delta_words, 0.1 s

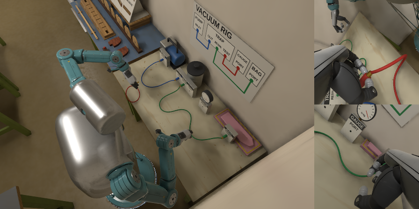R 86 1086 386, 11 99 6, 86 -12 49, 14, tips 17 26 106, 17 68 108, 6 43 74. L -210 1056 749, 17 98 12, -58 0 81, 4, tips 18 -33 107, 18 -59 108, 7 -44 67. Base. Camera 1179, -5 87 49, 100 6 0

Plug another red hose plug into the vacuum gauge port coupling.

R right 0 close 1t500500500i501501500m500500499 L right 6 up 10 near 11 cw 1 close 4t500498498i501503498m500500500 B500500500
